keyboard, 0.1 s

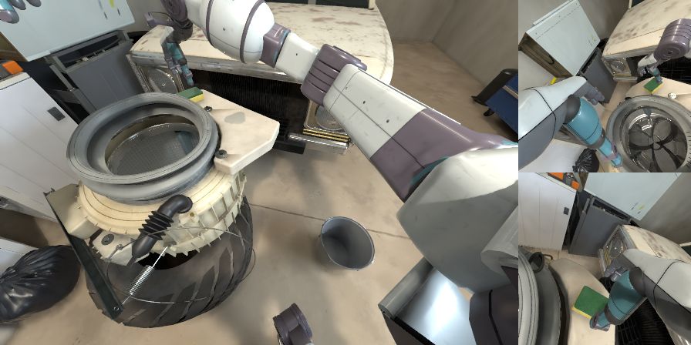R -296 287 708, 0 100 0, -68 0 74, 96, tips 22 1 154, 30 117 155, 6 117 155. L -384 44 379, 0 100 0, 52 0 -85, 119, tips 21 13 152, 30 -130 154, 6 -130 154. Head -32 52. Camera 1220, 0 78 62, 100 0 0

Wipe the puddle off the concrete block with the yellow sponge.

R> a1 f8 x7 thumb 0 2 0 middle 0 -1 0
